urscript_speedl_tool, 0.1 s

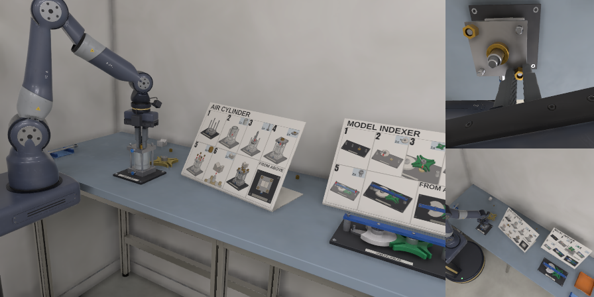R -273 393 1275, 0 100 0, 96 0 -26, 12. Base. Camera 523, 1 30 96, 100 -5 0

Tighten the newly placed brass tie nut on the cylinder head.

speedl(in_tool([0.006, -0.001, 0.001, -0.05, -0.01, 1.92]), a=5)
rq_move(255)
set_base([0.000, 0.000, 0.00])
